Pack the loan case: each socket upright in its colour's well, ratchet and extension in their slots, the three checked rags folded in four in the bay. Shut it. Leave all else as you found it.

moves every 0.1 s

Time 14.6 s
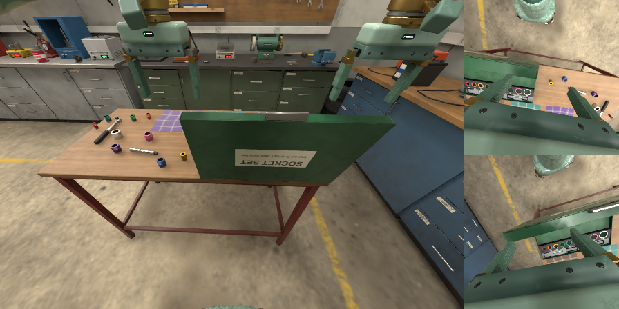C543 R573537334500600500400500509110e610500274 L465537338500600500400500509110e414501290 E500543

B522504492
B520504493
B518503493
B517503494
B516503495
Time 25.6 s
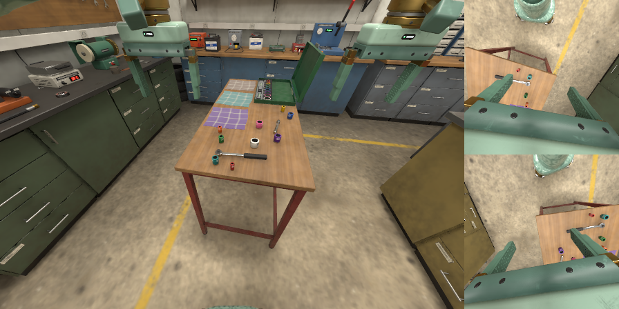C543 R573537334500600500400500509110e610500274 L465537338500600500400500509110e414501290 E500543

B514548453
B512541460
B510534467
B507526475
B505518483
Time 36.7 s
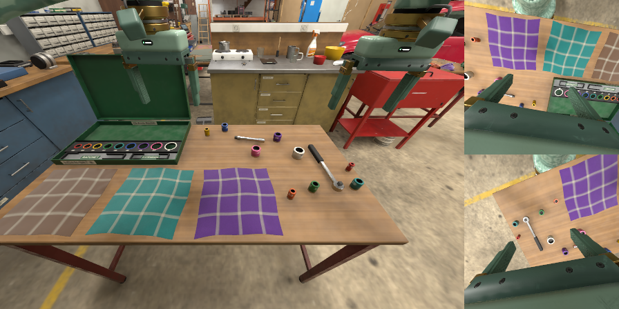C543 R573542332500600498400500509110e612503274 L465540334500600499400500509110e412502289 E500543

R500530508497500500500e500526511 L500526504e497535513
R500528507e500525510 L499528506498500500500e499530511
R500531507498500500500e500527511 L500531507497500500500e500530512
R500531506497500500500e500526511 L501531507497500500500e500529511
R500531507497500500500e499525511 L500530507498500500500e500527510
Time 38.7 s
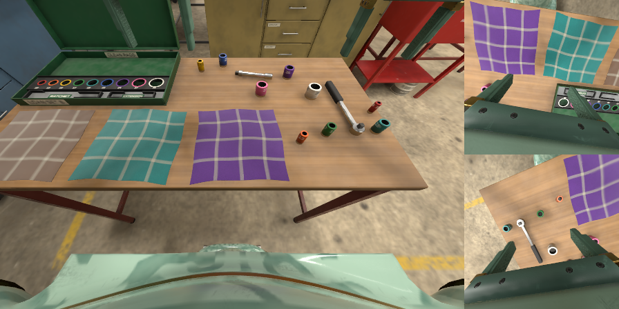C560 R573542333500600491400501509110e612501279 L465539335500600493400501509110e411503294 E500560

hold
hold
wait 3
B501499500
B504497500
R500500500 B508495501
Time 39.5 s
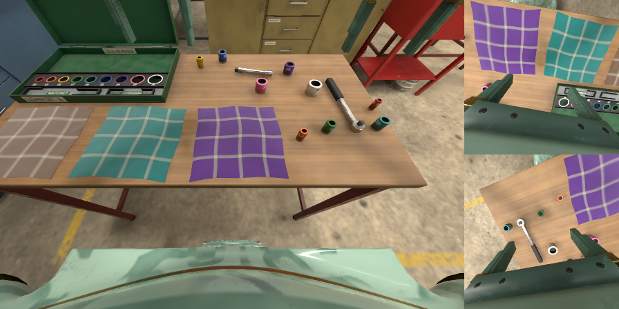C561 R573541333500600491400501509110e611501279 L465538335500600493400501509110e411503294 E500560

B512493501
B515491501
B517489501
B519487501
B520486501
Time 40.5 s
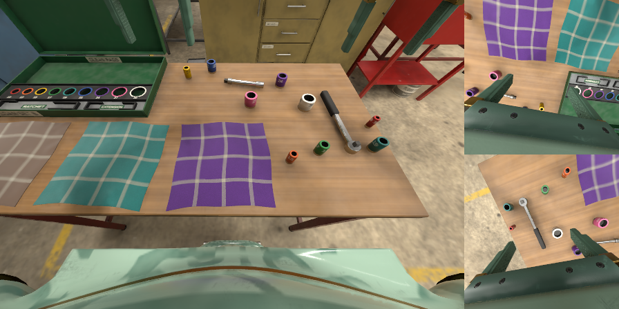C561 R573541333500600491400501509110e611501278 L465539335500600493400501509110e411503293 E500560

B512492501
B508495501
B505497501
hold
hold
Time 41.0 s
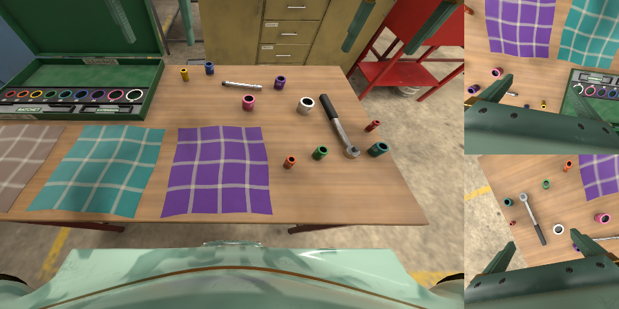C561 R573542333500600491400501509110e611501279 L465539335500600493400501509110e411503294 E500560

hold
R497503504502500500497 L499503504502500500496
R492508510503499500489 L497507512504499500486
R486515518506498500500 L495515523506499500500
R480519526509498500490 L494520533509498499488
R476522530511498500500 L493525538511498499500
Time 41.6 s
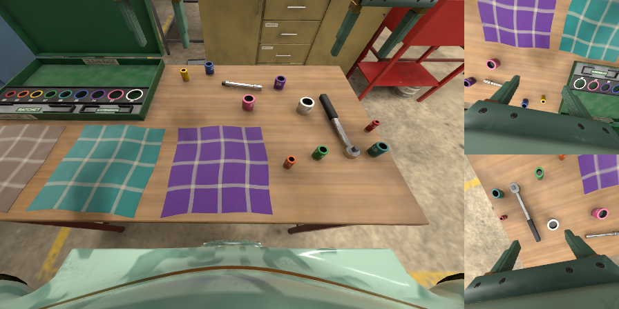C561 R567547340500600499400500507089e609504283 L463544344501600501400501508084e411509296 E500560

R474523531511498500491 L492527540512498500489
R475523531512498500500 L492528541512498500500
R476523531512498500491 L492528542512497500489
R475523531512497500500 L492528542512497499500
R474522532512497500492 L493528541512498499490
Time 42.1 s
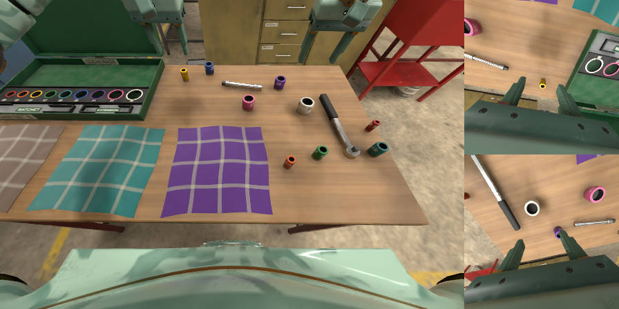C561 R554559356500598518400500503071e601513292 L459559365501598520400500503062e413523301 E500560

R475524533512498500500 L492528541512498500500
R476527533511498500496 L492528539512498500495
R482530531509499500500 L493529535510498500500
R488530528507499500500 L495530530507499500500
R494524521 L497525521
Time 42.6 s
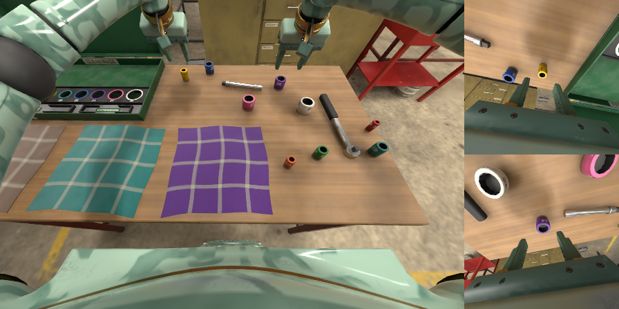C561 R544574373500595533400500501059e591523300 L455574384500594535400500500047e419535303 E500560

R497516513 L499517513
R498507505 L500507506502500500500
hold
hold
L500500499
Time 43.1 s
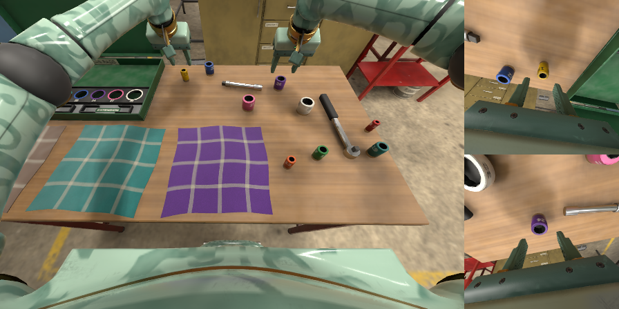C561 R543578376500594534400500500059e589526302 L455579388500593537400500500047e421537304 E500560

R501500500
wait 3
R500499499
hold
hold
R500502499 L500501499
R500505499 L499504499
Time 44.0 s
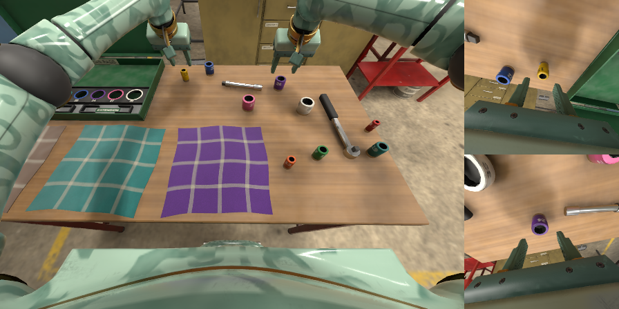C561 R543579376500594534400500500059e589526302 L455579388500593537400500500047e421537304 E500560

R501511498 L499508499
R501515497 L500511499
R501516497 L501513498
R500514498 L501512498
R500511499500499500500 L500510498500500499500
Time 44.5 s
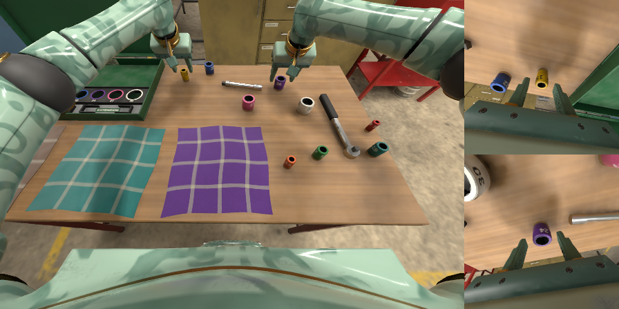C561 R543587375500594534400500500059e590530301 L455585387500593537400500500047e420540303 E500560

R499506499 L501507499
L500504499
R500500499
L500499499
R500499500500500500460 L500499500500500500460
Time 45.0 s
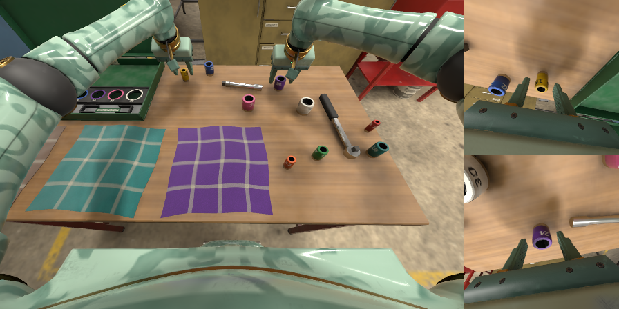C561 R543588375499594534400500499059e590531302 L455587387501593537400501500047e420542303 E500560

R500499500500500500460 L500499500500500500460
R500499499501500500460 L500499499500500500460
R500499499501500500466 L501499499500500500477
hold
hold
hold
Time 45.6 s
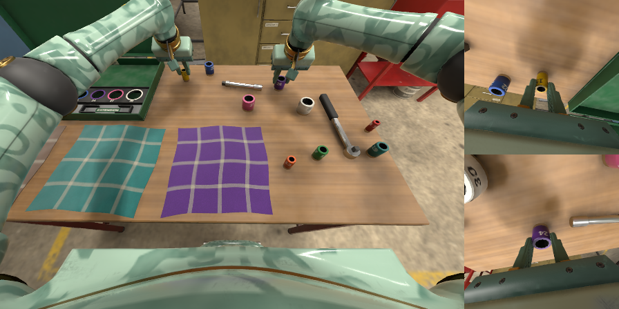C561 R543588375499594534400500499034e590531301 L455587387501593537400501500023e420542303 E500560

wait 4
L500498499
hold
hold
hold
R500491500 L500493499
R500482501 L500486499
R497468499 L500474498
R490459495 L499466494
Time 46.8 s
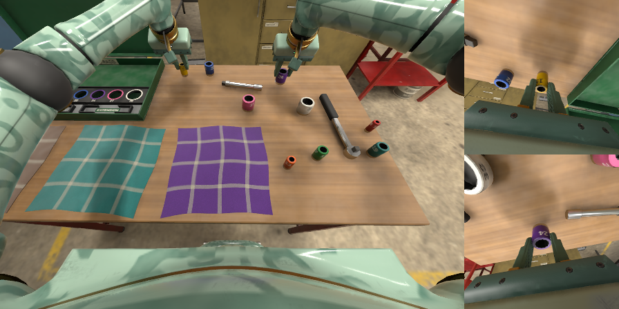C561 R542579375499594535400499499034e590528301 L455580387501593537400501500023e420539303 E500560

R474464487 L499466482
R458477480e481480504 L500472470
R451490477e476485506 L501484462
R451495478e474489506 L502494458
R455497478e473491506 L503498457
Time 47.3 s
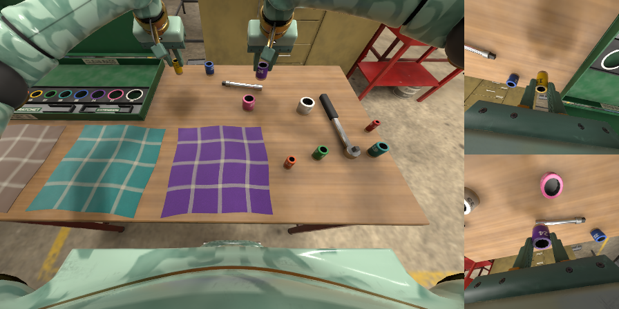C561 R521571366500594535400500500034e580519303 L456570370500592538400500500023e407534299 E500560

R459497478 L502497459
R469497481500500500500 L501496468
R479499486 L501498478
R490499493 L501500489
hold
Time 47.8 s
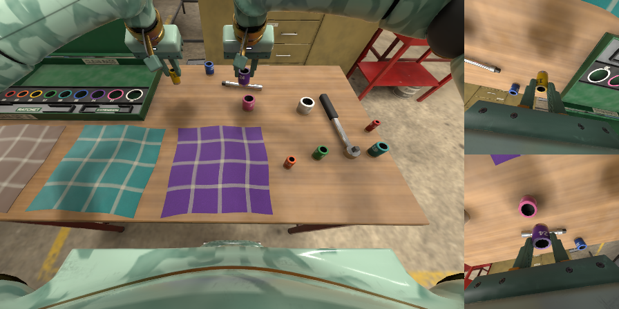C561 R509570359500594534400500500034e572516304 L456570358501593537400501500023e400533295 E500560

L500499499
hold
hold
B500504500
B500510500
B500518499
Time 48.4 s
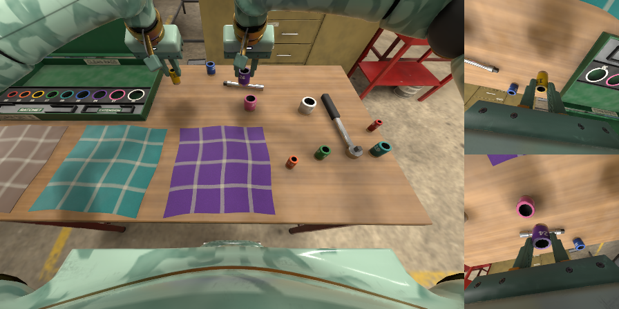C561 R509570359500594534400500499034e572516304 L456570358500593537400500500023e400533295 E500560

R498499499 B500525499
B500532499
B500539499
B500546499
B500551499
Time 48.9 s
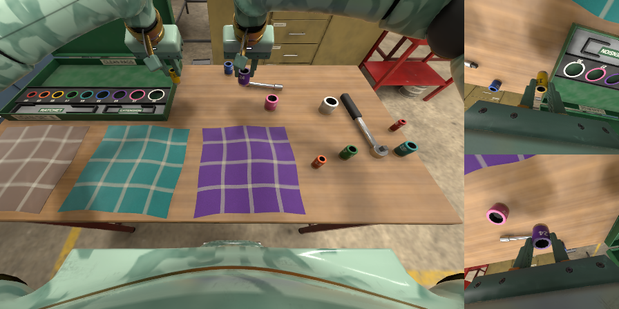C561 R509571359500594534400500499034e574516304 L456570358500593537400500500023e402533295 E500560

B499556498
B499559498
B500563498
B500566498
B500567498
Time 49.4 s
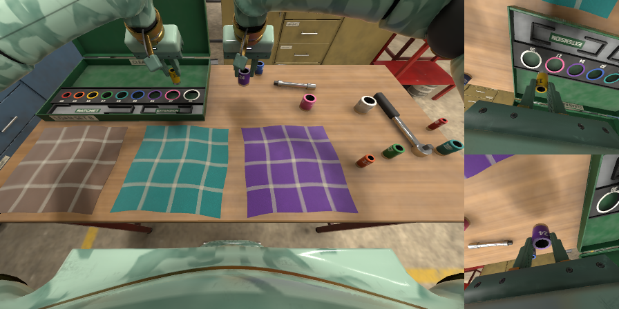C561 R509571359500594534400500499034e575516304 L456570358500593537400501500023e403533295 E500560

B500568498
B499567498
B499567498
B500565499
B500562499
